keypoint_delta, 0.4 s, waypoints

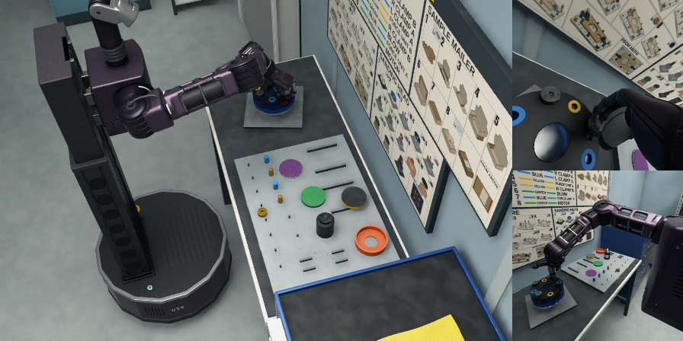R -4 1463 1484, 0 100 0, 98 0 -18, 15, tips 11 24 104, 20 53 106, 4 50 104, -8 36 47, -18 35 43. Base. Camera 1577, -5 78 62, 100 7 0

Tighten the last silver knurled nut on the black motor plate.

R500500503496499501505500499t500498500i500503500m501503500r500499500l500500500 B500500500
